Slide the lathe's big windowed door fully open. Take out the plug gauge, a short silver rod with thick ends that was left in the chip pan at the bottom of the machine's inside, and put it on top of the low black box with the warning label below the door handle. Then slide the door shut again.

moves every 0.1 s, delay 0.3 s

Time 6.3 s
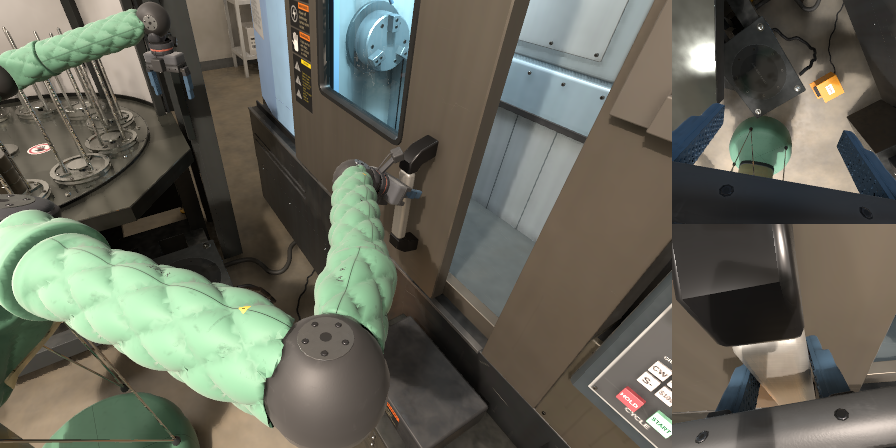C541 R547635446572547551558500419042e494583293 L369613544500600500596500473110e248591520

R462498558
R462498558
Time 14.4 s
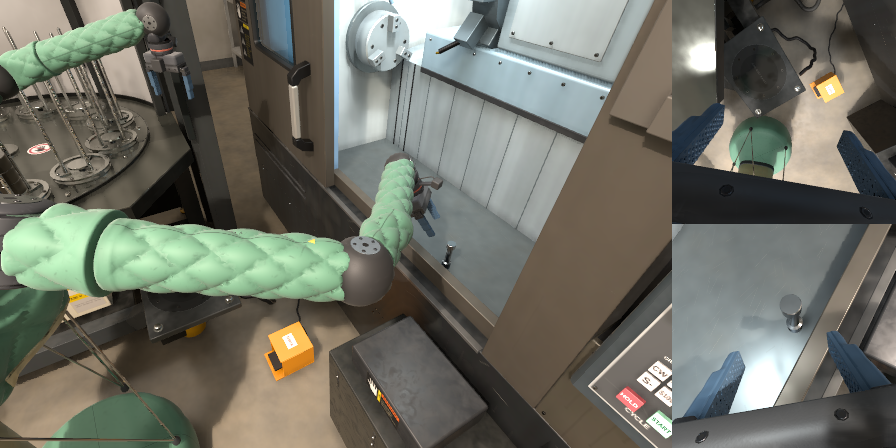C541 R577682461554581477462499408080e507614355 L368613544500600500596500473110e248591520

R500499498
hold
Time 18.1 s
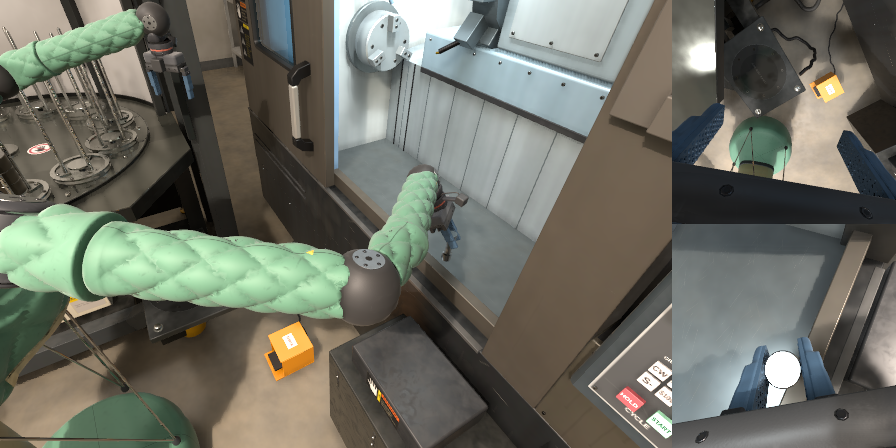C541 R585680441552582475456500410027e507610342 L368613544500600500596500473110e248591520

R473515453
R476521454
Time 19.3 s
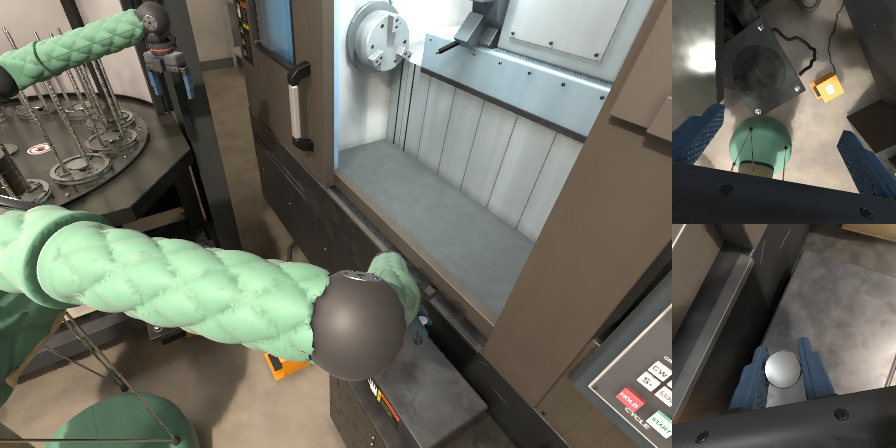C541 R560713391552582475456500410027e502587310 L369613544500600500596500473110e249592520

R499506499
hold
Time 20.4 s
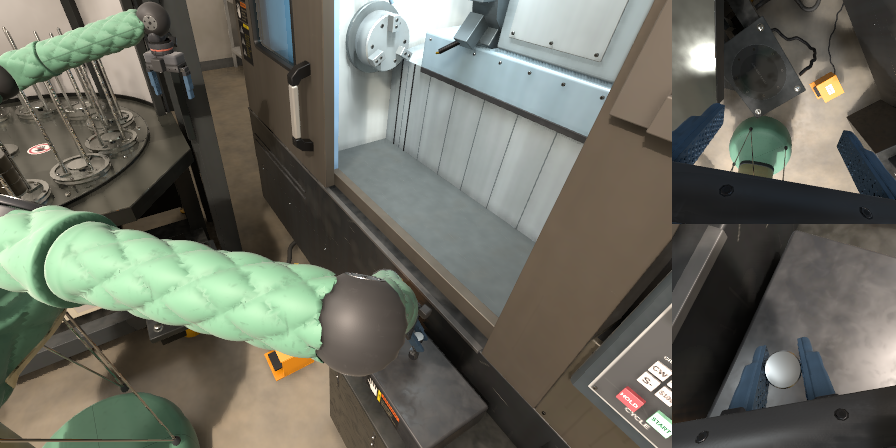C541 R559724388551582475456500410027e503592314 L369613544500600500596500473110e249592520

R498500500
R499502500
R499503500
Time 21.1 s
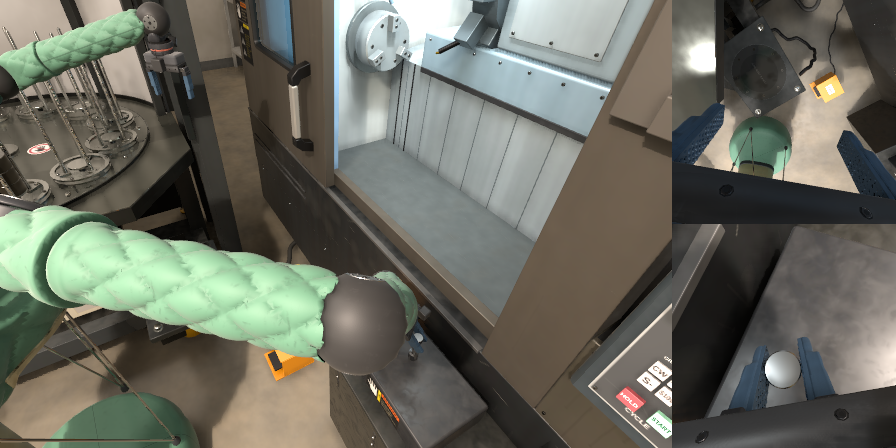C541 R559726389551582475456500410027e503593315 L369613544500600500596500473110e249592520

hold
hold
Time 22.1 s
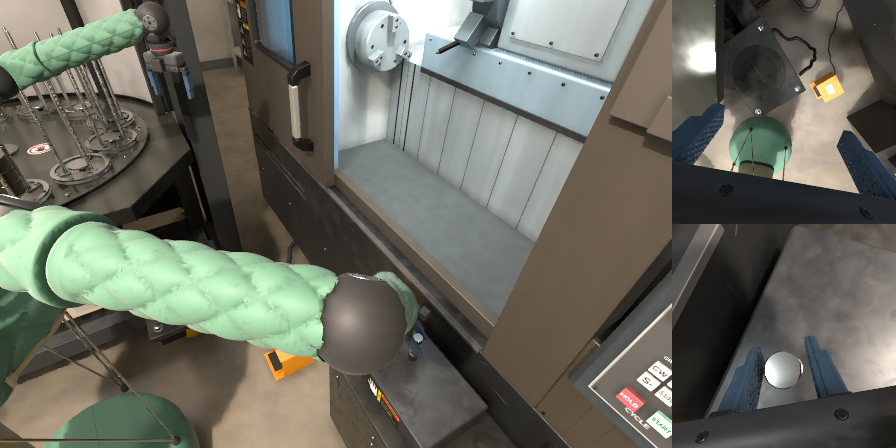C541 R559726388551582475456500410051e503593315 L368613544500600500596500473110e249592520

hold
hold
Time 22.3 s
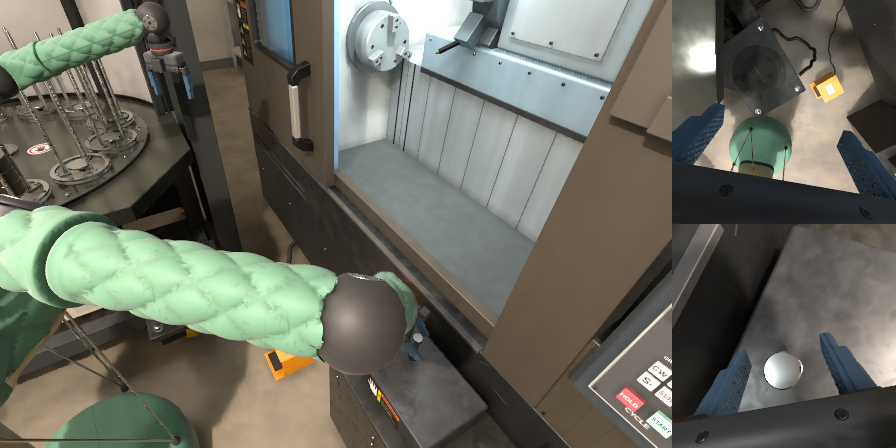C541 R559726388551582475456500410069e503593315 L369613544500600500596500473110e249592520

R498496500
R495491502
R490484505
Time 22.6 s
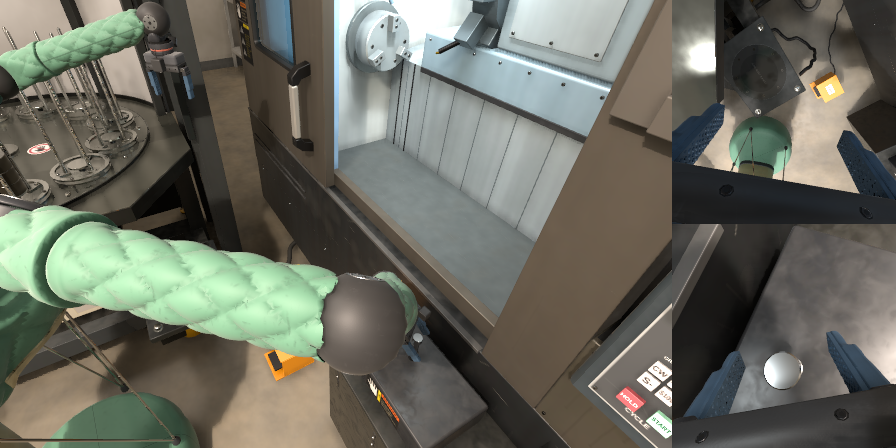C541 R559726388551582475456500410080e503593315 L369613544500600500596500473110e249592520

R483476511500499500500
R477470520500497500500
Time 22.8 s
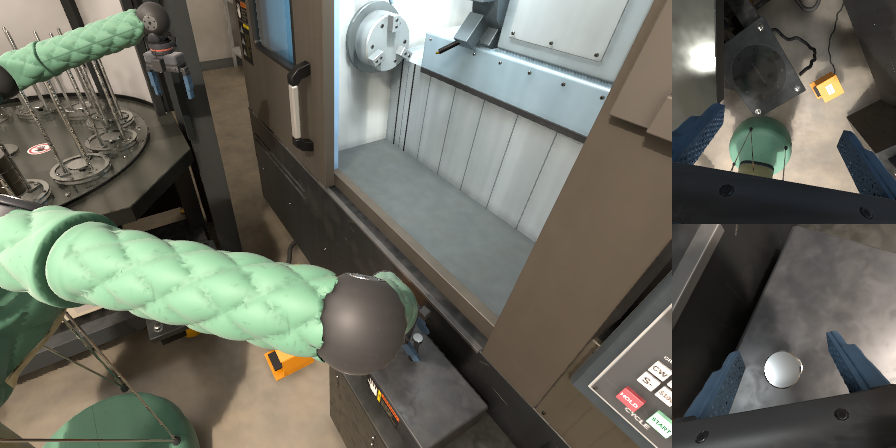C541 R559726389551582475456500410080e503593315 L369613544500600500596500473110e249592520

R473472532501493500500
R473478541502491500500
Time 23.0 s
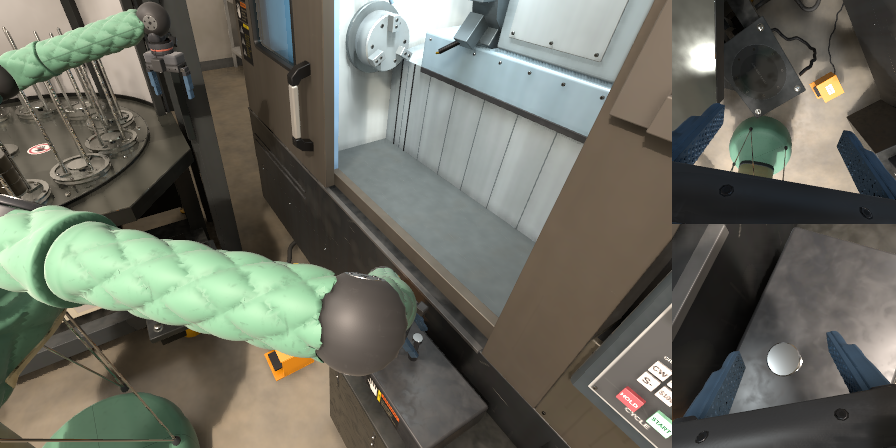C541 R556722390551582475456500410080e503591314 L369613544500600500596500473110e249592520

R473480545502490500500
R472480546502489499500
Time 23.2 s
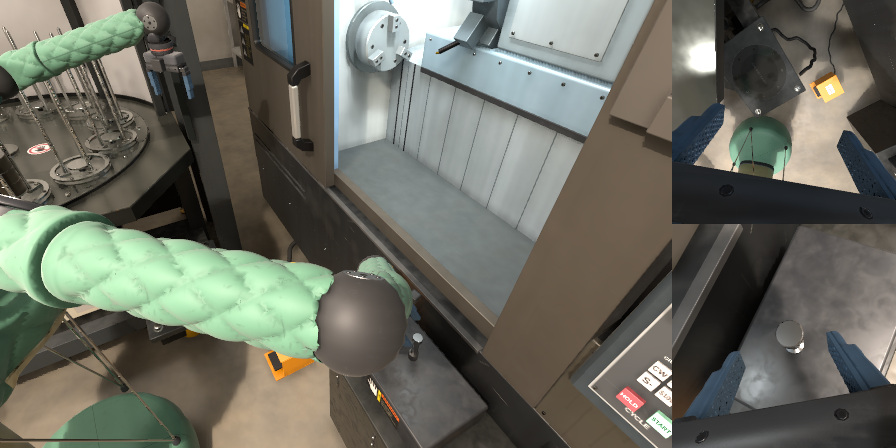C541 R551716396552582477459500409080e503589313 L368613544500600500596500473110e249592520

R472479544502490499500
R471478545502490499500
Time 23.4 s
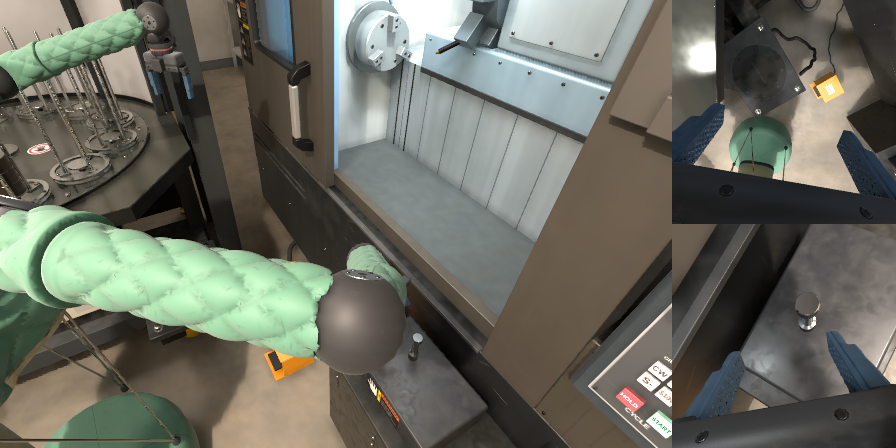C541 R545712405554583482466501406080e503590314 L368613544500600500596500473110e249592520

R472478543503490499500
R471478545503490498500
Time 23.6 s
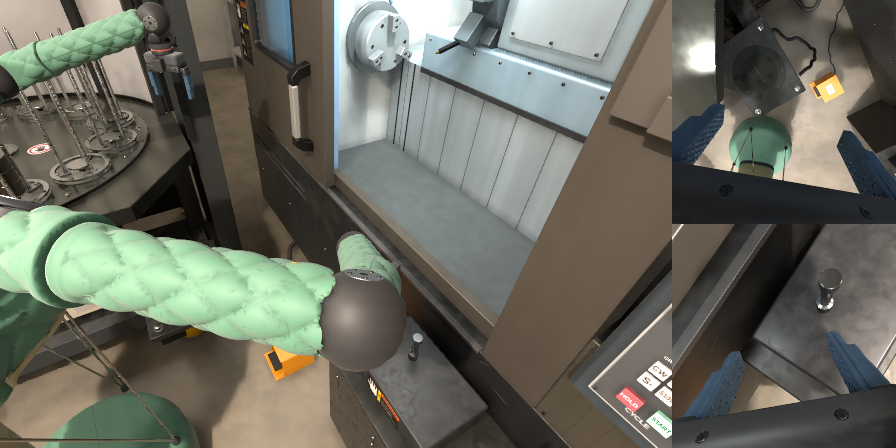C541 R539708415555582487474503404080e504592315 L369613545500600500596500473110e249592520

R472478544503491498500
R471479544503491498500
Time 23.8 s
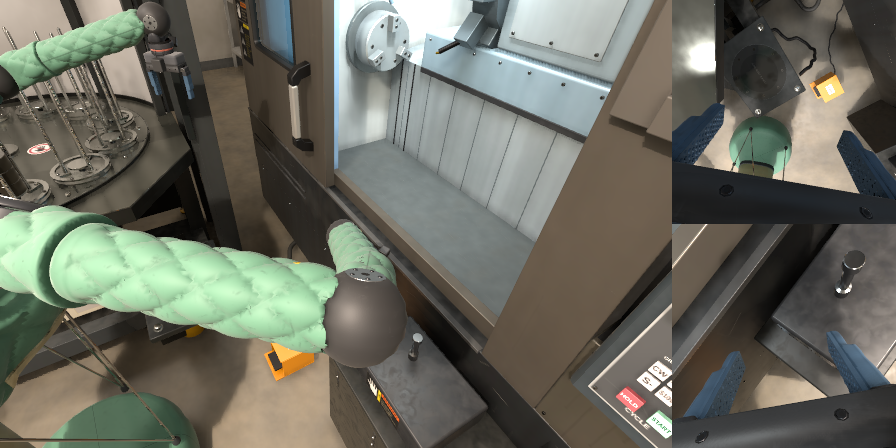C541 R534703425556582493481504402080e504594318 L369613544500600500596500473110e249592520

R472479543503491497500
R471478544503491497500
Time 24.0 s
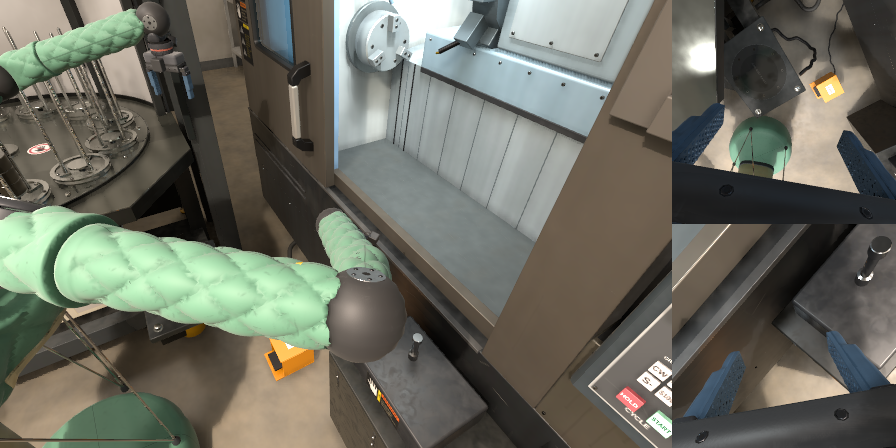C541 R527699435558581499488507401080e505597321 L368613544500600500596500473110e249592520

R471477545503491497500
R471477545503492496500
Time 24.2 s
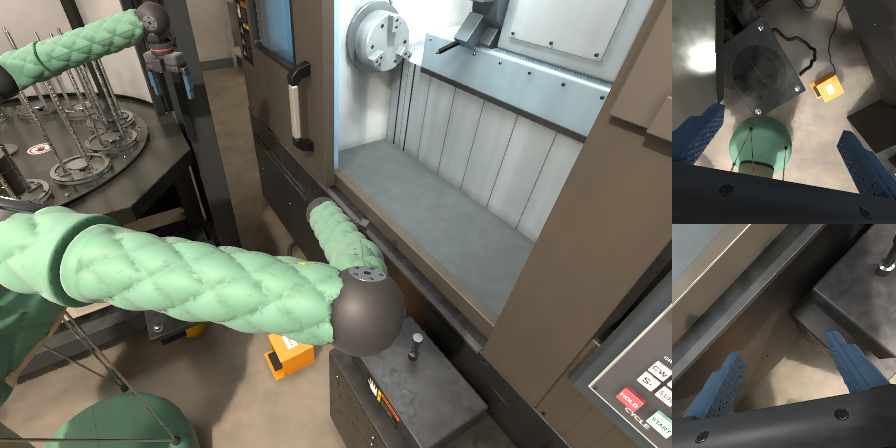C541 R522695444559581504495509401080e506601325 L369613544500600500596500473110e249592520

R472477544503492496500e502521535
R472477544503492496500
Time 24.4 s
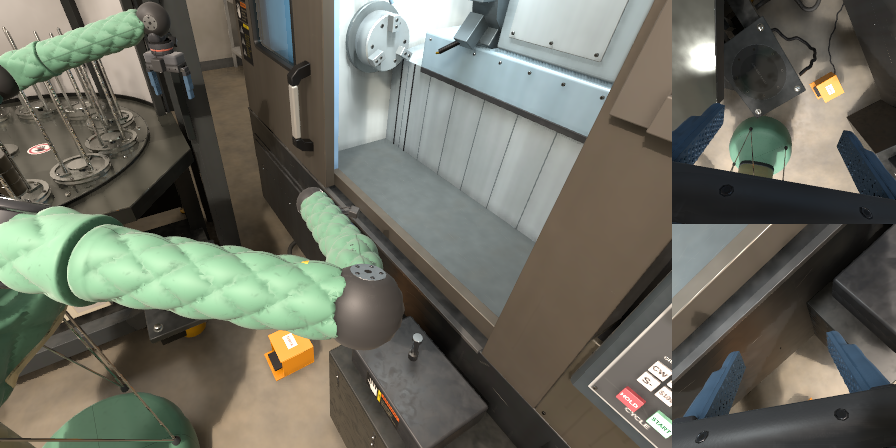C541 R516690454560579510502511401080e506605330 L369613544500600500596500473110e249592520

R472476544503492495500
R470477545503492495500
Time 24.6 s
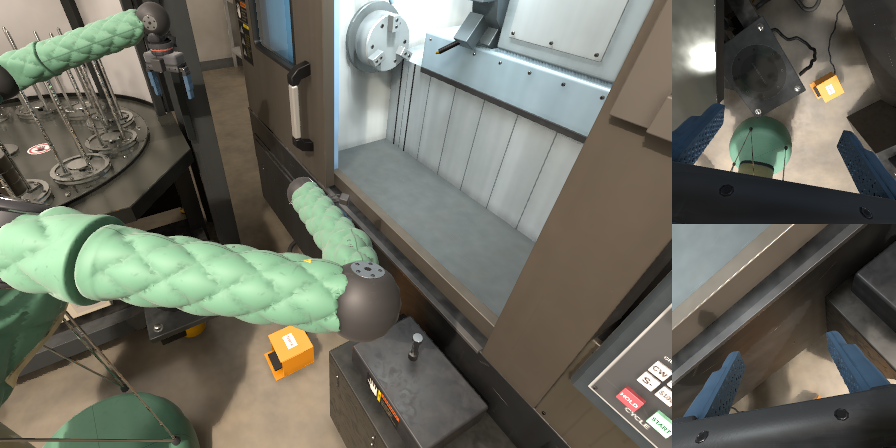C541 R510686464562577515508513401080e507609336 L368613544500600500596500473110e249592520

R472477544504492495500
R472477544504492495500
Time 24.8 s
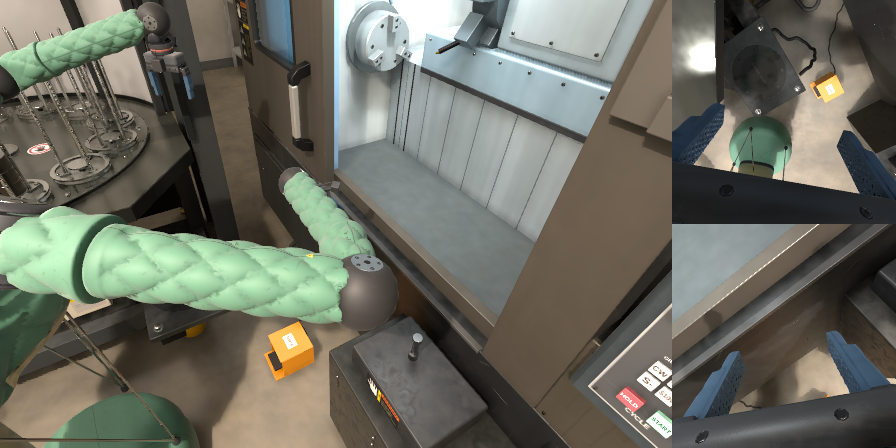C541 R504681473563575520514514402080e507613342 L369613544500600500596500473110e249592520

R472477544503493494500
R472477545503493494500
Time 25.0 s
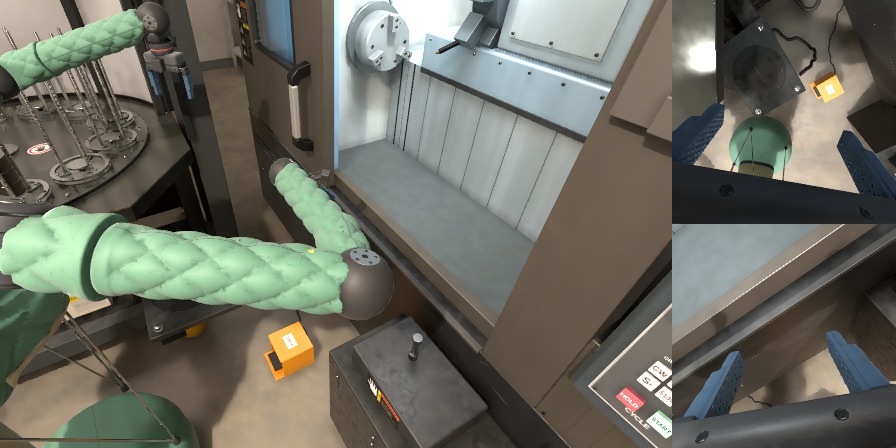C541 R498677483564572526521516403080e507617350 L368613545500600500596500473110e249592520

R472476545503493493500e491513547
R473476544503493493500
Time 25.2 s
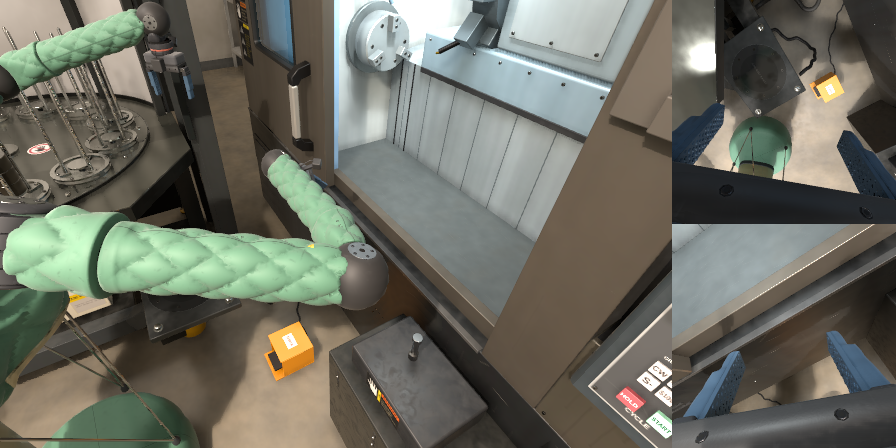C541 R492672493565569531527517405080e506621358 L369613544500600500596500473110e249592520

R473476543503493493500
R473476544503493493500
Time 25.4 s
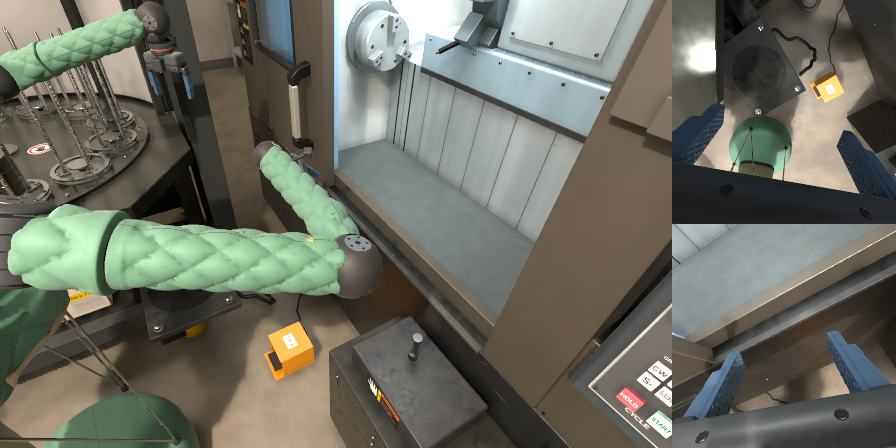C541 R486668503566566536533518407080e505625367 L369613545500600500596500473110e249592520

R473476545503493492500
R473476545503494492500e483506548
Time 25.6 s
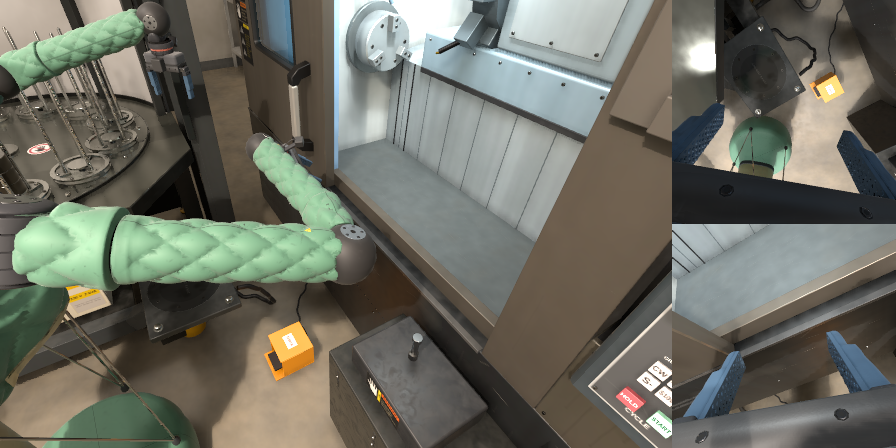C541 R481663513568562540538518409080e503626377 L369613545500600500596500473110e249591520

R473476544502494492500e482502548
R474475544502494491500e481501546
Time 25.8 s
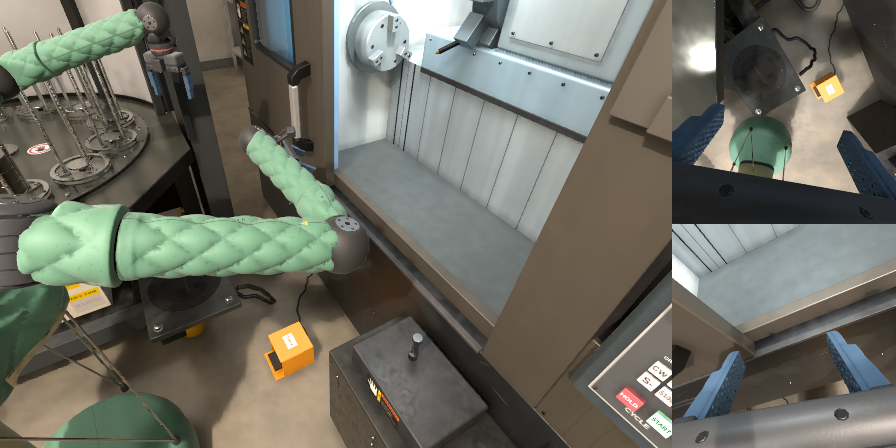C541 R475658523569557545544517412080e500628385 L368613544500600500596500473110e249591520

R474475546502494491500e480500545
R475476545502494491500e478499545
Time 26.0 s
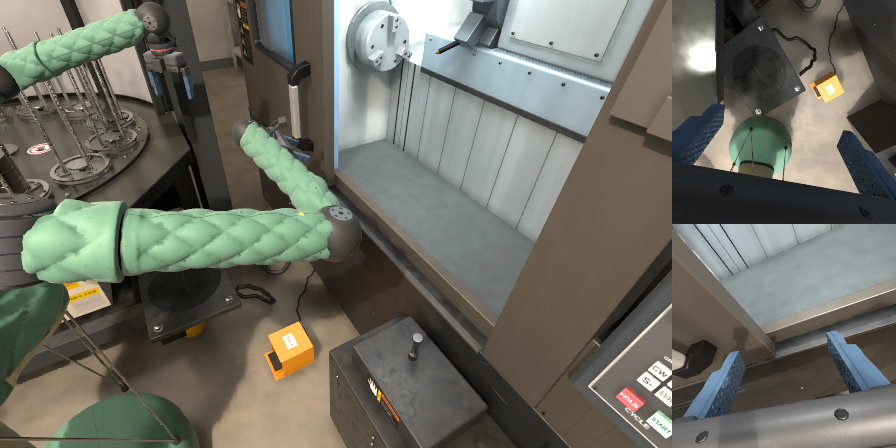C541 R470654532570552549548516414080e497629395 L369613545500600500596500473110e249591520

R476476545502494491500e477498543
R478476546502494490500e476496542
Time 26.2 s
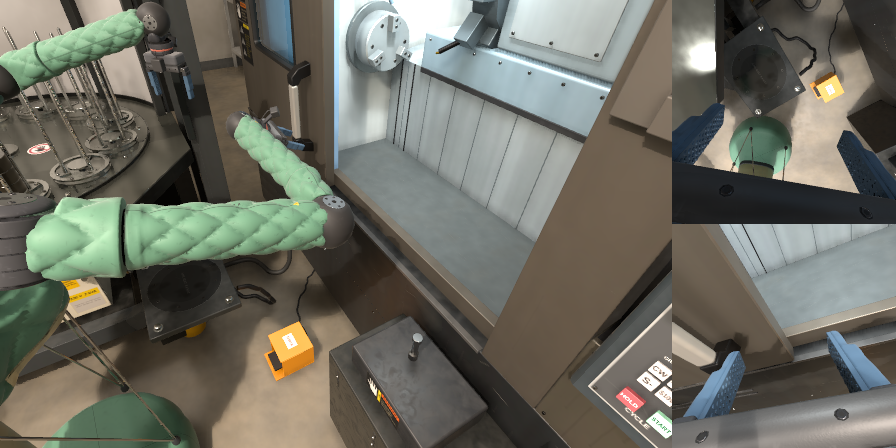C541 R465649543571547553553514416080e493629404 L368613545500600500596500473110e249591520

R480476548502494490500e474494543
R484479546501495490500e475495538
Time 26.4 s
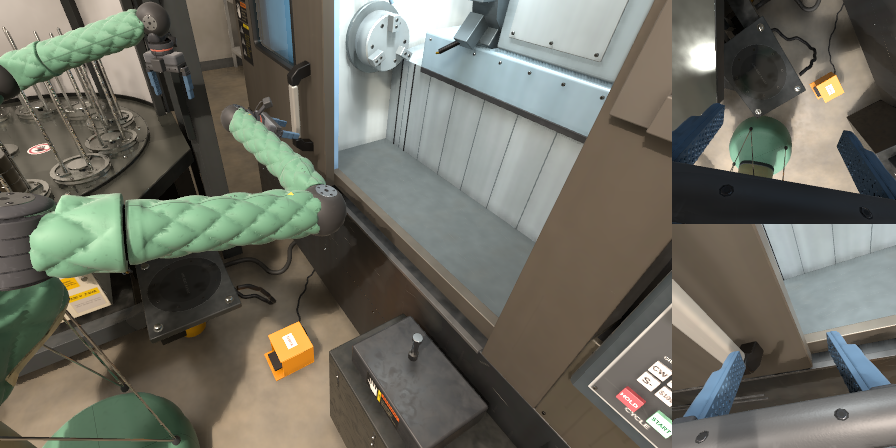C541 R460644553571542556558511419080e489628414 L368613545500600500596500473110e249591520

R496482545501495491500e477493534
R509486542501496493500e481494526
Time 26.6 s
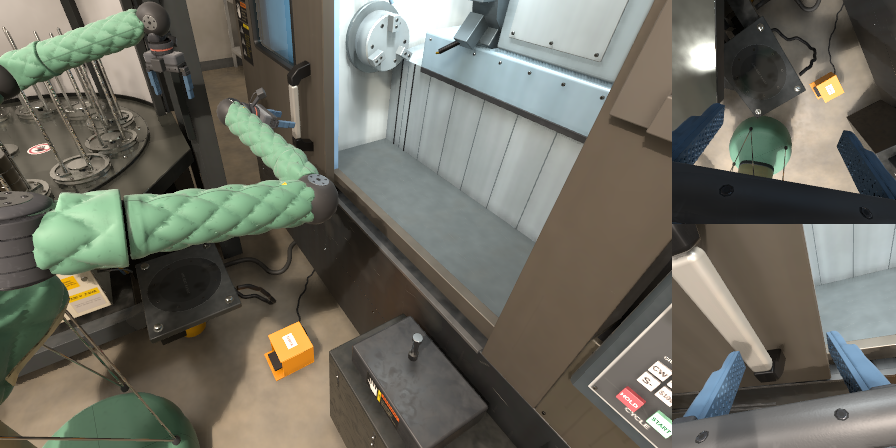C541 R455639563572536560562507422080e485626422 L368613545500600500596500473110e249591520

R521493534e485497519
R526496527500499499500e488498515
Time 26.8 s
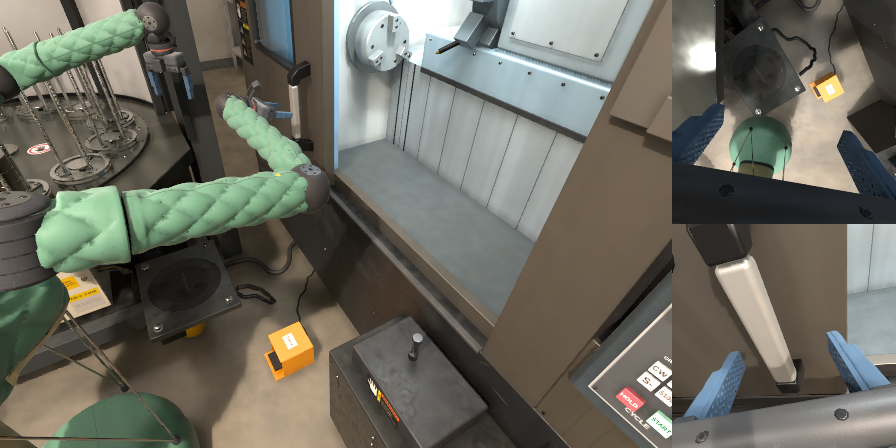C541 R453635574572530563565503424080e480624430 L368613545500600500596500473110e249591520

R522498518
R513499510500500500460
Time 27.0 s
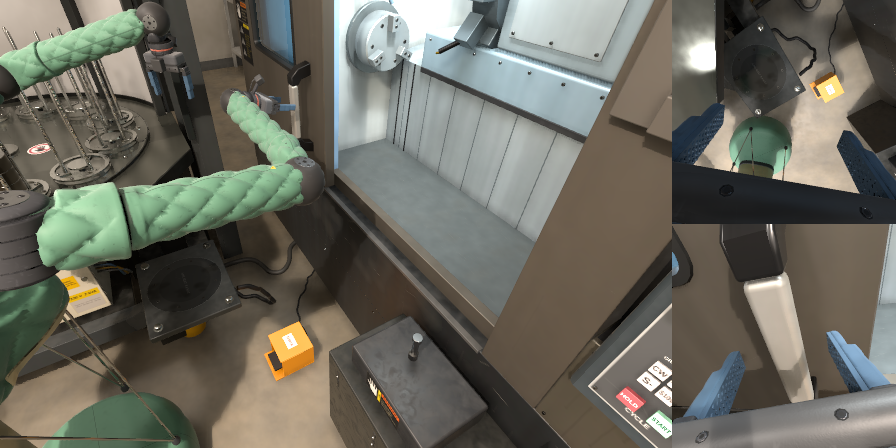C541 R456633583572527564567500425080e477622435 L368613545500600500596500473110e249591520

R506499504500500500460
R503498501501500500460
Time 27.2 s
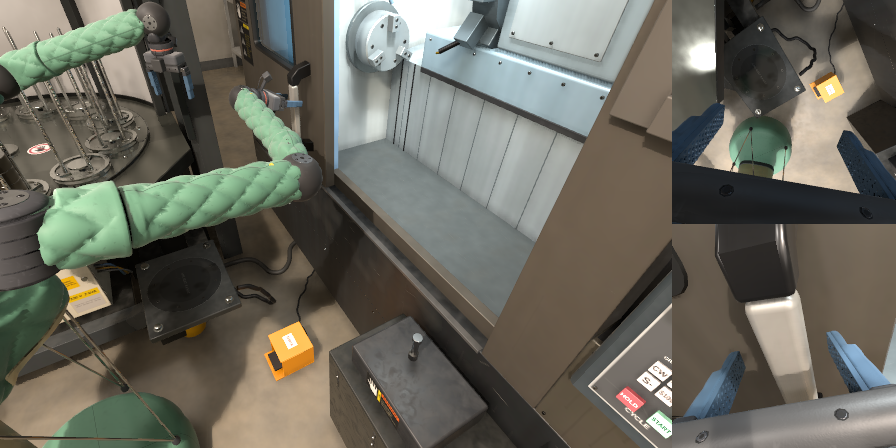C541 R462633588572527564567500425080e475621437 L369613544500600500596500473110e249591520

R501498500501499500460
R499498502500499500490
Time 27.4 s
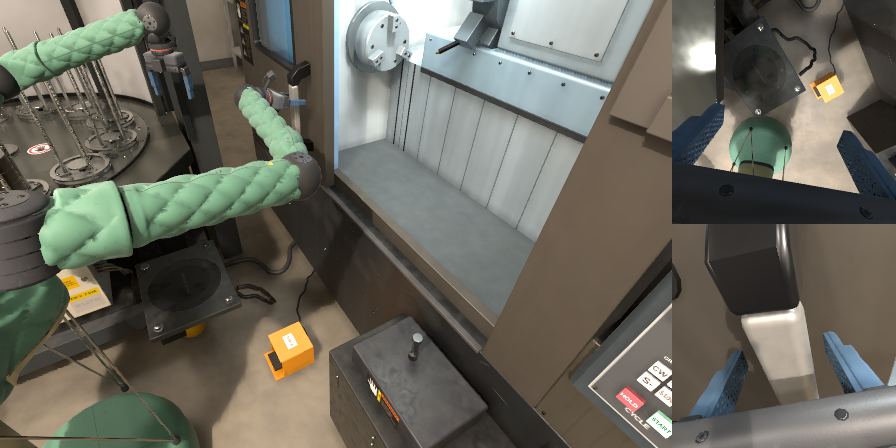C541 R464633590572527564567500425063e474621438 L369613544500600500596500473110e249591520

R499498502501499500490
R499498502501499500490
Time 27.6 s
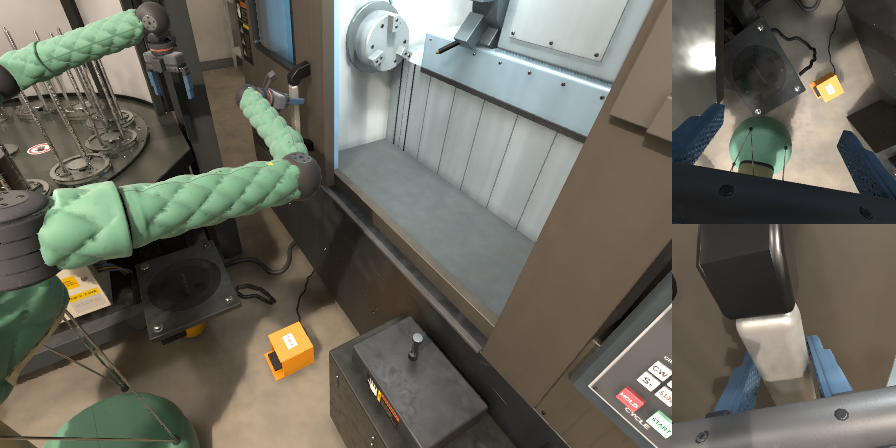C541 R465633590572527564566500425044e474621438 L369613544500600500596500473110e249591520

hold
hold
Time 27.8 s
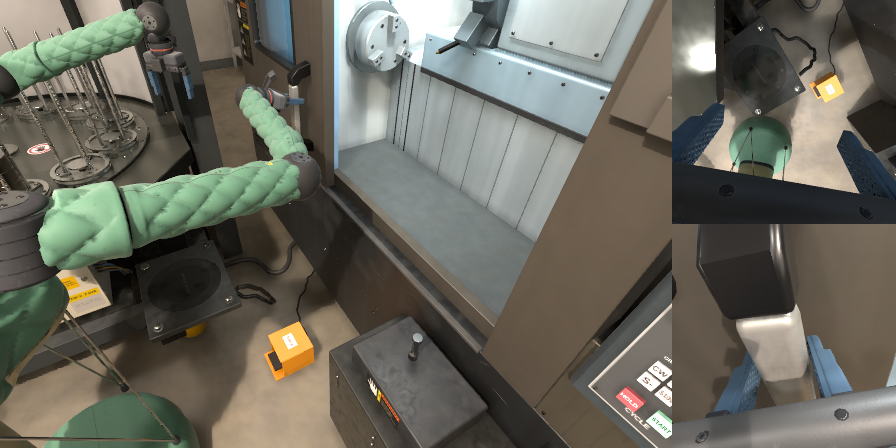C541 R465633590572527563566500425044e474621438 L369613544500600500596500473110e249591520

hold
R500498499
R501498496
R504498491
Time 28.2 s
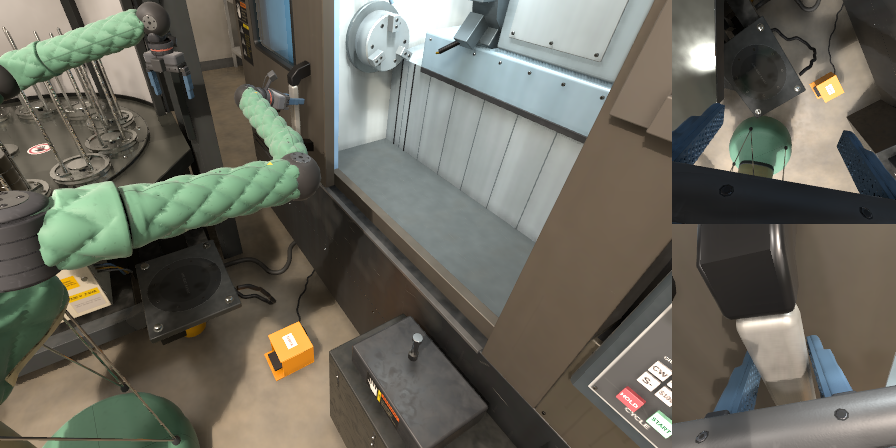C541 R465633590573527563566500425044e474621439 L369613544500600500596500473110e249591520

R507498485
R511498476
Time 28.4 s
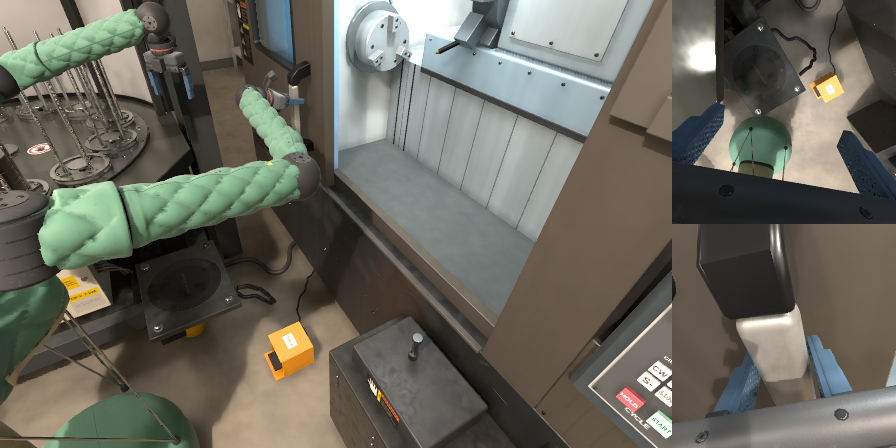C541 R465633590573526563566500424044e474621439 L368613545500600500596500473110e249591520

R516498468e518502476
R521498460e521501472
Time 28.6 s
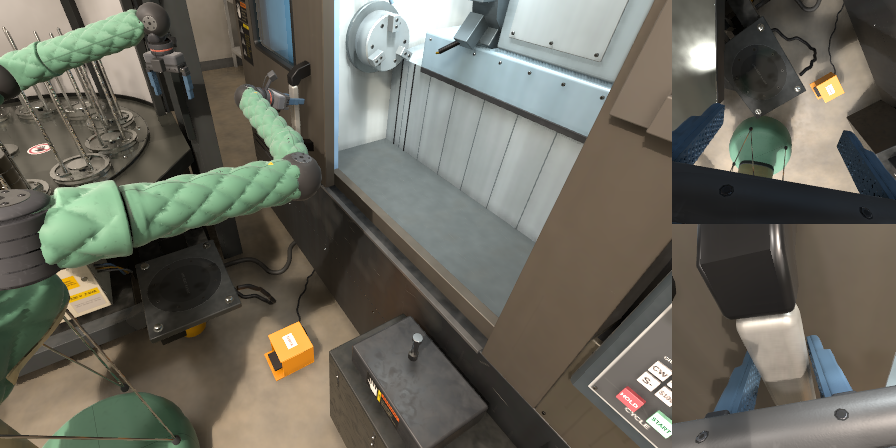C541 R465633590573526563566500424044e475621438 L368613545500600500596500473110e249591520

R523498456e522502468
R525498453e522502466
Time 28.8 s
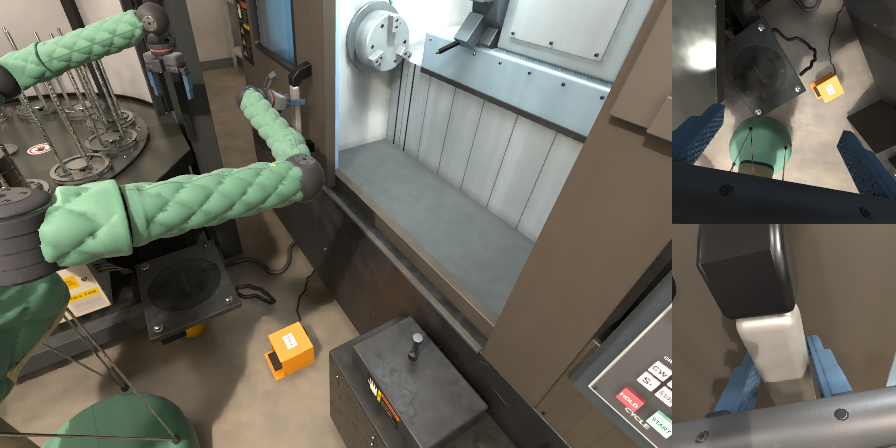C541 R467633587573526563566500425044e477621435 L368613546500600500596500473110e249591520

R526498453
R527498452
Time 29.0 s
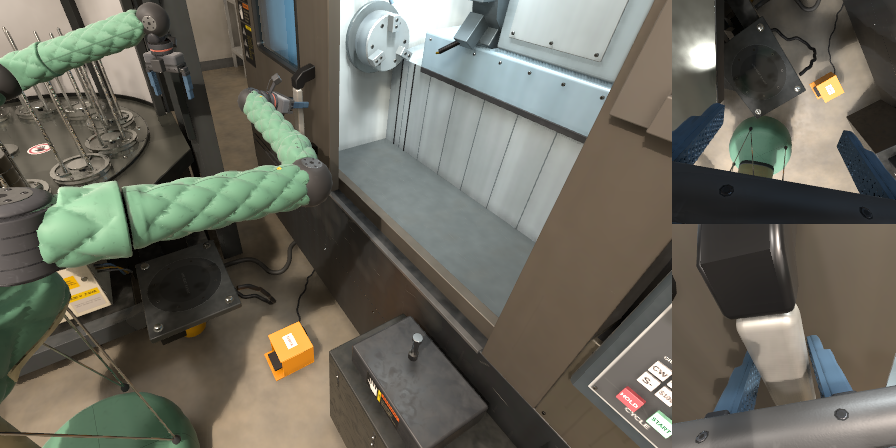C541 R471633580573526563566500425044e482620429 L368613545500600500596500473110e249591520

R527498452
R528498450e521497454 L497500501
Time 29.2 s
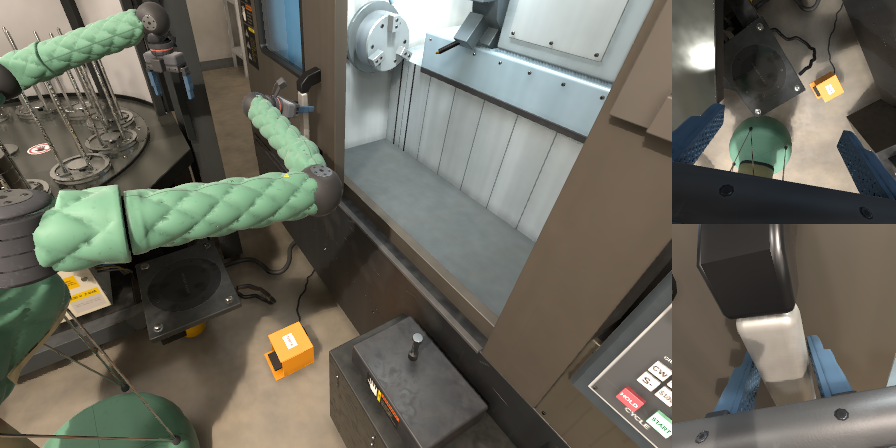C541 R476633570573526564566500425044e487620421 L369613544500600500596500473110e249591520

R528498450e519493455 L498499500
R530498447 L499499499
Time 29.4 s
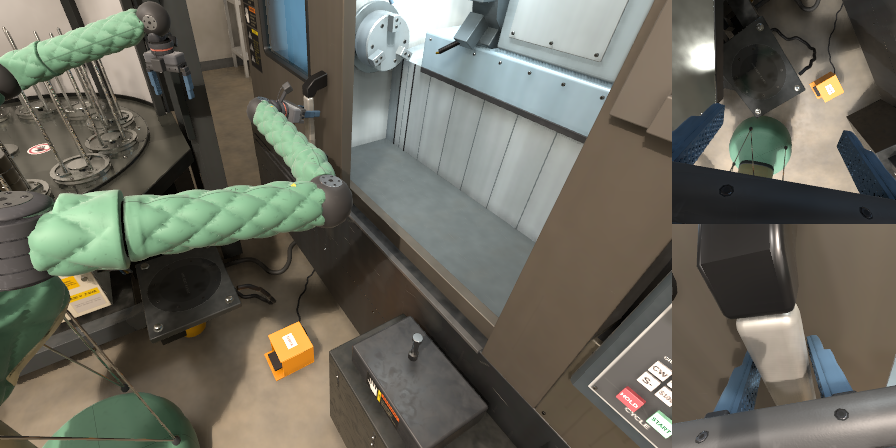C541 R482633560572526564566500425044e492620411 L369613544500600500596500473110e249591520

R531498445
R532498443
